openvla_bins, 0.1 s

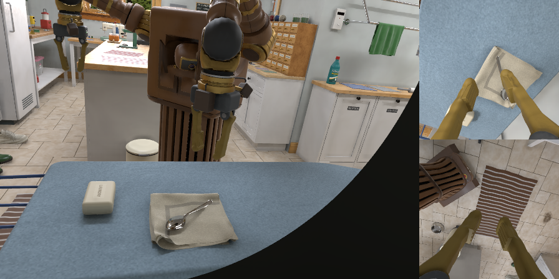R -427 -230 886, -12 92 37, -97 -3 -24, 25. L -2 16 578, -12 92 38, 82 30 -48, 36. Camera 1235, 12 -92 -37

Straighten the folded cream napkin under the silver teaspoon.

done
